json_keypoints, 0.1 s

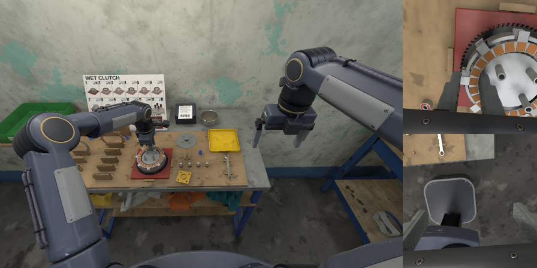R 390 -218 337, 0 0 -100, 0 -100 0, 110. L 604 220 79, 9 0 -100, -100 1 -9, 23. Base. Camera 54 -1 723, 70 -1 -72, -1 -100 0
{"right": {"points": [389.9, -218.0, 457.1, 389.8, -152.9, 337.1, 389.5, -282.9, 337.1]}, "left": {"points": [592.7, 220.0, 198.8, 582.0, 220.3, 77.4, 625.0, 220.0, 81.3]}, "base": [0.0, 0.0, 0.000]}

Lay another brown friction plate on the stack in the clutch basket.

{"right": {"points": [389.7, -218.0, 457.2, 389.6, -152.9, 337.3, 389.4, -282.9, 337.1]}, "left": {"points": [593.6, 220.2, 198.6, 575.0, 220.4, 76.5, 633.0, 220.1, 81.5]}}
